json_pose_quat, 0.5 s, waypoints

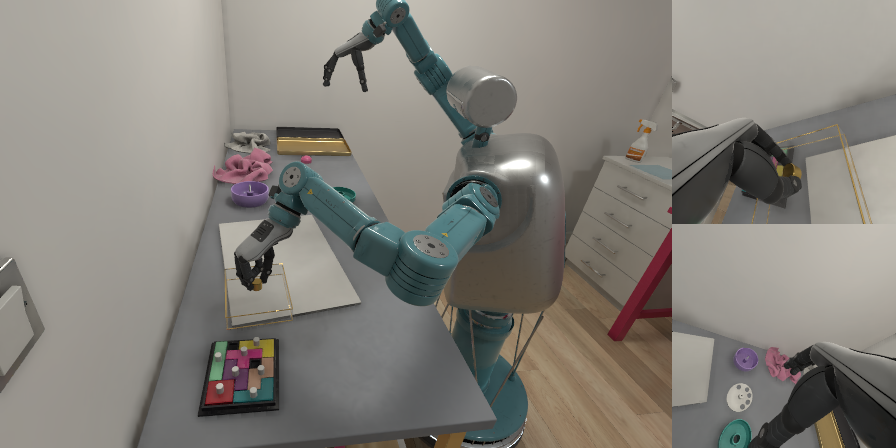R 543 16 407, 0 0 -100, 100 0 0, 96, tips 15 -12 123, 21 106 124, 4 106 125. L 488 545 98, 0 0 -100, -33 -94 0, 8, tips 16 -30 124, 16 -61 126, 7 -45 62. Camera 127 1035 584, 32 -81 -50, -91 -41 7
{"right": {"position": [0.543, 0.016, 0.407], "rotation": [0.000, -0.707, -0.707, 0.000], "gripper": 0.096, "thumb": [0.015, -0.012, 0.123], "index": [0.021, 0.106, 0.124], "middle": [0.004, 0.106, 0.125]}, "left": {"position": [0.488, 0.545, 0.098], "rotation": [0.000, -0.986, 0.167, -0.001], "gripper": 0.008, "thumb": [0.016, -0.030, 0.124], "index": [0.016, -0.061, 0.126], "middle": [0.007, -0.045, 0.062]}}

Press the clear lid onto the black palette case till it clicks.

{"left": {"position": [0.441, 0.657, 0.098], "rotation": [0.002, -0.977, 0.215, -0.001], "gripper": 0.000, "thumb": [0.017, -0.042, 0.120], "index": [0.018, -0.048, 0.122]}}
